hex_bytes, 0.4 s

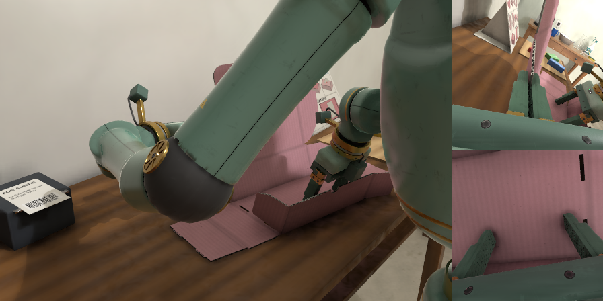R 193 445 846, -24 93 27, 75 0 67, 89. L -39 305 852, 63 10 77, 76 -28 -58, 2. Base. Camera 463, 0 38 92, 100 0 0

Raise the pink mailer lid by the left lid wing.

8008008008008008002FB7FB8847DC7B27E48E2FFF800800800
